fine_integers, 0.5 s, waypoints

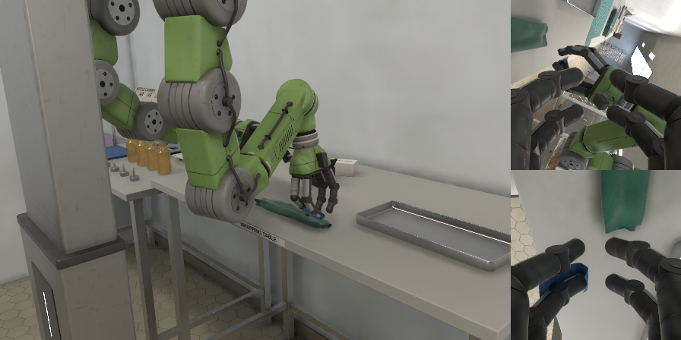R 392 -143 944, 10 -14 -98, 99 0 11, 16, tips 18 -16 146, 18 16 147, -18 16 146, -18 -16 147. L 441 61 1042, 2 -98 -21, 36 -19 92, 21, tips 18 18 147, 18 -19 147, -18 -18 146, -18 18 146. Base. Camera -327 -847 1321, 59 76 -27, 78 -62 -4
39205,-14280,94395,21043,20950,-343,1634,1835,-1635,14633,1842,1599,14686,-1842,1623,14641,-1842,-1621,14726,44130,6122,104166,17547,3402,-2436,2100,1829,1849,14659,1842,-1852,14658,-1842,-1850,14624,-1842,1815,14605,0,0,0

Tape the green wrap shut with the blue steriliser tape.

39296,-14256,94643,21044,20951,-344,1640,1834,-1644,14679,1842,1629,14712,-1842,1696,14684,-1842,-1604,14609,43750,6488,103413,17862,3447,-2715,2104,1829,1812,14656,1842,-1856,14653,-1842,-1854,14619,-1842,1822,14601,-7,-2,0
